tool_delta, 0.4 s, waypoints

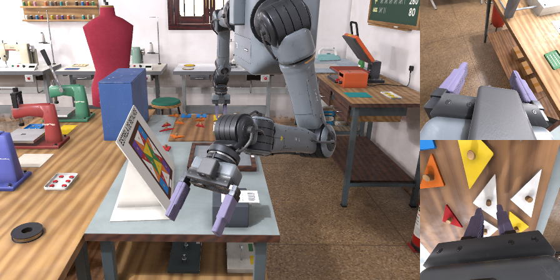R 57 594 2013, 0 100 -1, 100 0 7, 30. L -31 394 636, -40 64 -65, -86 0 52, 94. Base. Camera 1489, 0 34 94, 100 0 0

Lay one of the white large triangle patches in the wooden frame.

R513499503500501503500 L500499500 B500500500
